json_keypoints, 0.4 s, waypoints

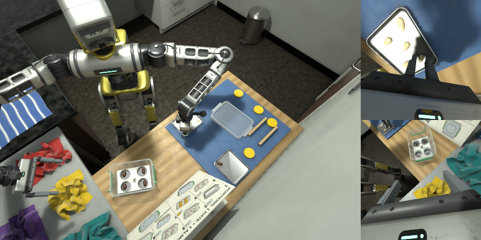R 510 -226 199, -1 71 -71, 100 1 0, 110. L 305 312 31, 0 0 -100, 97 -24 0, 22. Base. Camera 725 230 960, -45 6 -89, 15 99 -1
{"right": {"points": [511.4, -311.3, 283.7, 445.5, -227.1, 198.9, 575.4, -225.6, 199.0]}, "left": {"points": [305.9, 312.0, 151.0, 325.7, 307.0, 30.9, 285.2, 317.2, 31.0]}, "base": [0.0, 0.0, 0.000]}

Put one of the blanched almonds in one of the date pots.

{"left": {"points": [306.5, 312.2, 146.4, 326.5, 307.2, 26.3, 285.9, 317.4, 26.4]}, "base": [-0.1, 0.0, 0.000]}
